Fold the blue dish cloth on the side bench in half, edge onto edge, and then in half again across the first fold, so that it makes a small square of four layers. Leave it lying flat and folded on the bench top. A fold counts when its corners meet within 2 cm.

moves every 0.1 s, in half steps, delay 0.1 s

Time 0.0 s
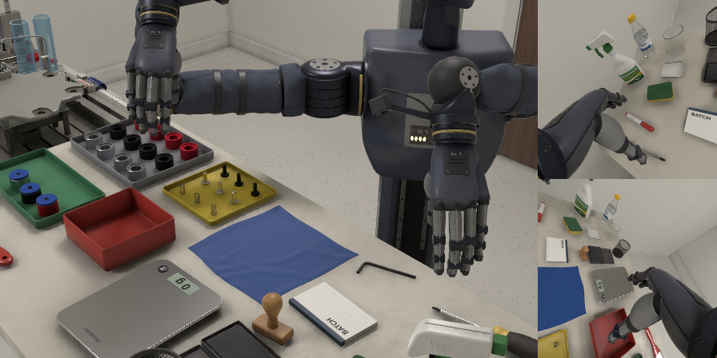C531 R457634517500600500492500400096t515488623i521606624m504606625r487607622l472604602e445653580 L556656454500600500508500600096t515512623i521394624m504394625r487393622l472396602e633627506

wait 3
Re498496511 Le501496498
hold
Re497488521 Le504492495
Re497484527 L502502501
R502500501e498480533 Le505488497
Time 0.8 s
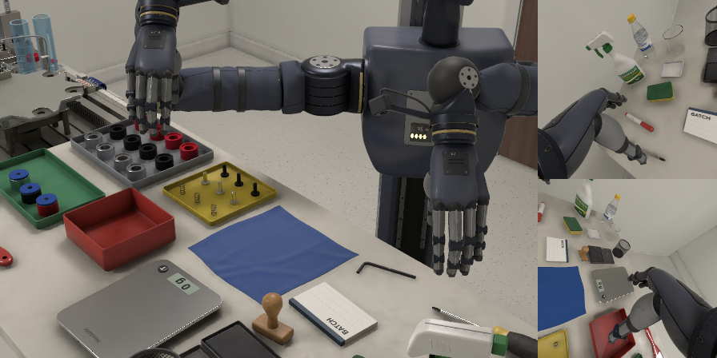C531 R457634517500600500492500400096t515488623i521606624m504606625r487607622l472604602e445652582 L556656454500600500508500600096t515512623i521394624m504394625r487393622l472396602e633626506

Re496480534 Le504488495
R500500500e498474538 Le505486494
Re500468543 Le505484494
Re500464545 Le505484494
Re502460547 Le505482494
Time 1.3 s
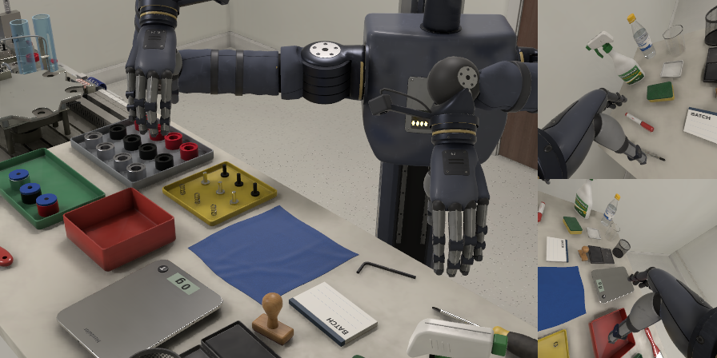C531 R457634517500600500492500400096t515488623i521606624m504606625r487607622l472604602e444645592 L556656454500600500508500600096t515512623i521394624m504394625r487393622l472396602e634622504

Re503456548 Le505480494
Re506452548 L500502500e505480494
Re507448546 Le504480495
Re507452541 Le504482495
Re506454535 Le504482495
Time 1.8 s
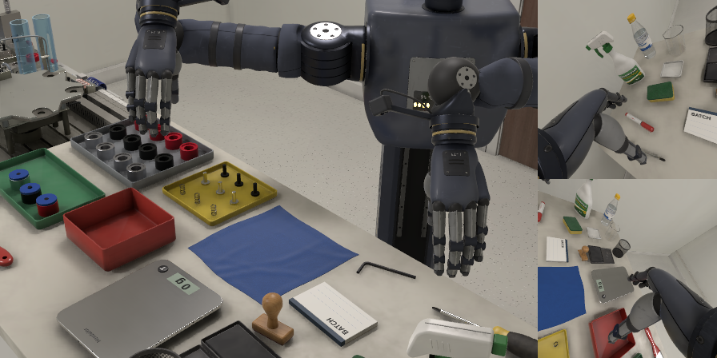C531 R457634517500600500492500400096t515488623i521606624m504606625r487607622l472604602e445632605 L556657454500600500508500600096t515512623i521394624m504394625r487393622l472396602e636617503

R500500500e506454532 Le504480495
Re508452531 Le504478495
Re507450528 Le504478495
Re509448526 Le503478497
Re506456521 Le503482497
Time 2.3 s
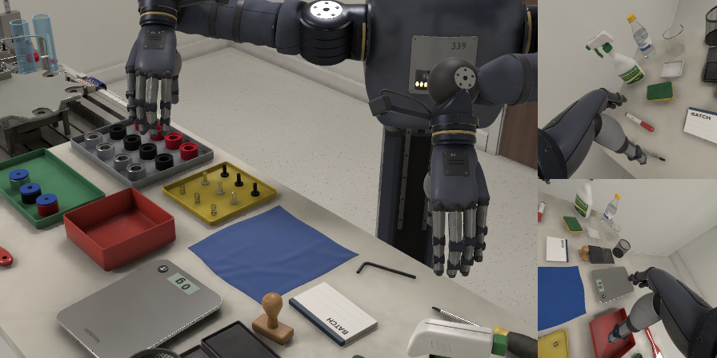C531 R457634517500600500492500400096t515488623i521606624m504606625r487607622l472604602e447619613 L556657454500600500508500600096t515512623i521394624m504394625r487393622l472396602e637611502

Re505458518 Le501482496
Re505452518 Le501478496
Re507450517 Le500478497
Re505454512 Le500480497
Re504456511 Le500480497
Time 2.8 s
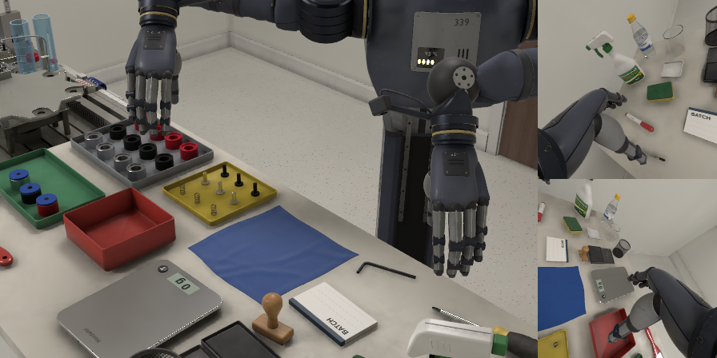C531 R457635517500600500492500400096t515488623i521606624m504606625r487607622l472604602e449606618 L556657454500600500508500600096t515512623i521394624m504394625r487393622l472396602e637606501

Re505452510 Le500478497
Re503452508 L500500500e498480499
Re503454505 Le498480499
R500498500e502456504 Le498480499
Re502464504 Le498482499
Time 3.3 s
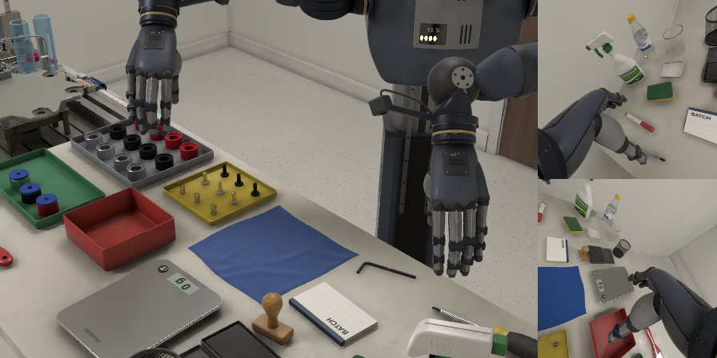C531 R457634517500600500492500400096t515488623i521606624m504606625r487607622l472604602e450593620 L556657454500600500508500600096t515512623i521394624m504394625r487393622l472396602e637600500

Re502470501 Le500486500
Re502474501 Le500488500
Re500476500 Le500488500
R502498501e500480500 L502498501e500490500
Re500482500 Le500492500
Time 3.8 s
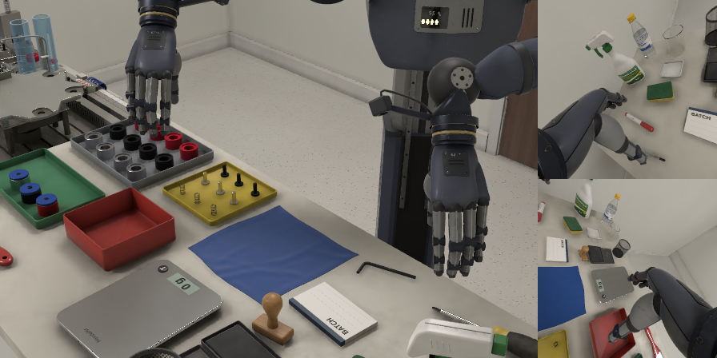C531 R457635517500600500492500400096t515488623i521606624m504606625r487607622l472604602e450585621 L556657454500600500508500600096t515512623i521394624m504394625r487393622l472396602e636596500

hold
Re500492500 Le500496500
L500498500
hold
R500498500
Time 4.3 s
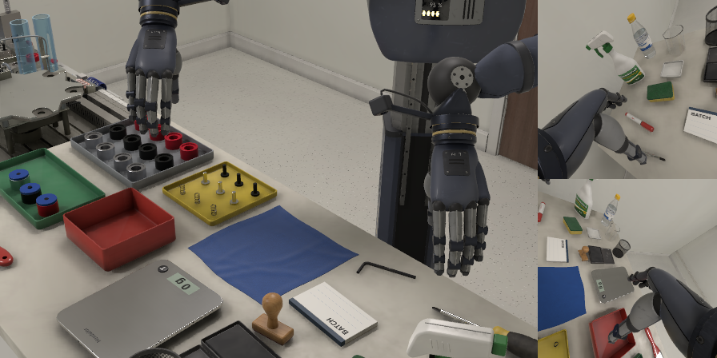C531 R457634517500600500492500400096t515488623i521606624m504606625r487607622l472604602e450582621 L556657454500600500508500600096t515512623i521394624m504394625r487393622l472396602e636595500

L500498500
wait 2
R507514504500506500500t500504501i500496501m500495500r500495500l500497502 L485504514500508500500t500495501i500504501m500505500r500505500l500503502
R517530507500512500500t500511501i500488501m500488500r500488500l500491505 L471510530500518500500t500489501i500512501m500512500r500512500l500509505
R523542510498518499500i500488501m500488500r500488500 L460516542502526501500t500489501i500512501m500512500r500512500
R525546511498522499500t500513500i500488500m500488500r500488500l501491504 L452518548502532501500t500487500i500512500m500512500r500512500l501509504
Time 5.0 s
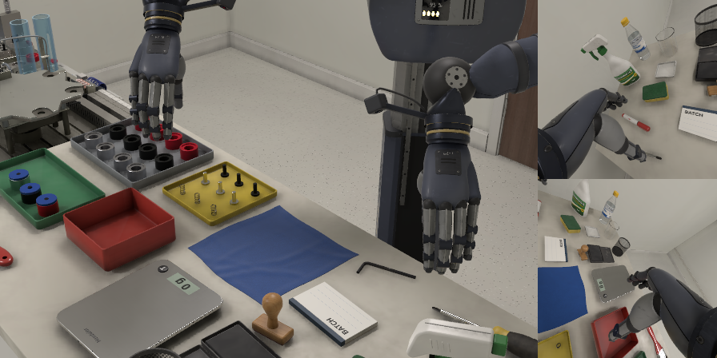C531 R458638518500600500487500401093t515492624i521600626m504601625r488601622l472601604e450581621 L553658457500600500515500599093t515507624i521400626m504399625r488399622l472399604e635595500

R528550511498524499500t500512500i500489500m500488500r500488500l501490503 L448522550500534503500t500488500i500511500m500512500r500512500l501510503
R528550511500524497500t500513500i500489500m500488500r500488500l501490502 L446524549500534503500t500488500i500511500m500512500r500512500l501510502
R529550510500524497500t500513500i500489500m500488500r500488500l500488501 L446522549502534501500t500487500i500511500m500512500r500512500l500512501
R529550510500524500500t500512500i500489500m500488500r500488500l500488500 L449520549502534501500t500488500i500511500m500512500r500512500l500512500
R529550512500524500500t500510500i500488500m500488500r500488500l500488500 L449520549502534501500t500490500i500512500m500512500r500512500l500512500
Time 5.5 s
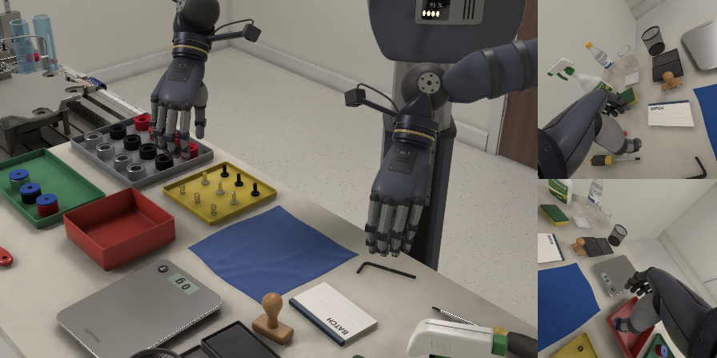C531 R466651521502600499466500406055t515512624i521582626m504582625r488582622l473584609e449582619 L539663471499600501545500589055t515488624i521418626m504418625r488418622l473416609e630599501

R529550515498524499500t500509500i500494500m500495500r500495500l500495500 L448520547500534503500t500491500i500506500m500505500r500505500l500505500
R531550514498524499500t500502500i500494500m500495500r500495500l500495500 L446520549500534503500t500498500i500506500m500505500r500505500l500505500e471536509
R529550510500524497500t500503500m500497500 L446522549502532501500t500497500m500503500e474558514
R525550508500524497500t500501500m500499500 L449522546502532501500m500502500e476566519
R525548508500524500500t501508498i500495499m500498499 L456524541500532503500t500491498i500506499m500503499e478558518
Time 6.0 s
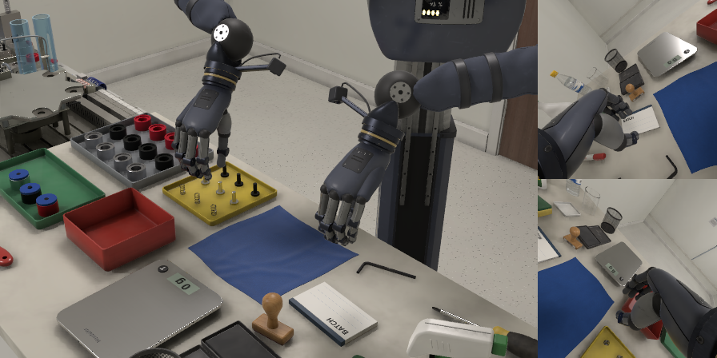C531 R474665524503600498445499416032t515522624i521569626m504570625r488570622l473572609e446586610 L524669485498600502571499570032t515478624i521431626m504430625r488430622l473428609e622607503

R526550510500520500500t500502500i500499500m500499500 L463532536500528503500t500498500i500500499m500501500e477544517
R529554512501516498500i500501500 L467540532502522501500i500499500e476536519
R525560517 L477552523502512501500e480548523
R523564520500502500500 L487560512e487552523
R517554517 L495554503e491540519
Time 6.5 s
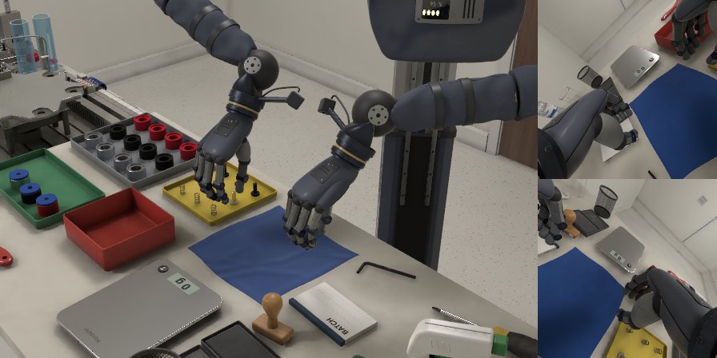C531 R481680527503600497432500427028t515525624i521568625m504569625r488569622l473571609e444595597 L514680494498600504585500552028t515474624i521432625m504432625r488431622l473429609e616621509

R512538513 L500542500
R506520508 L503524497
hold
R500500500
hold
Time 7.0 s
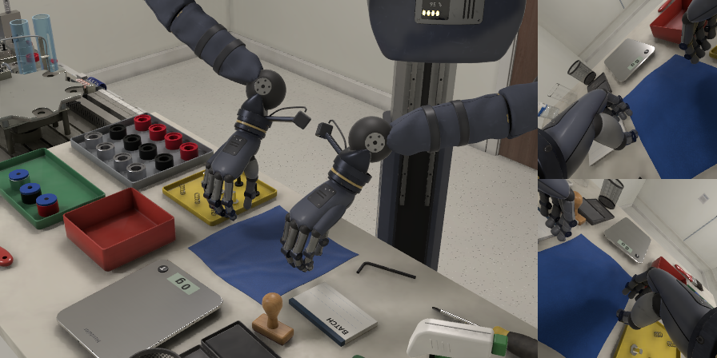C531 R484690530503600497432500427029t515525624i521569625m504569625r488569622l473571609e444599592 L513689494498600504585500552028t515474624i521431625m504432625r488431622l473429609e614627512

R500502500 L502504501
R500520500 L499524504
R500540503 L496544507
R500540503 L496544507497500500500
R499532502 L498532506
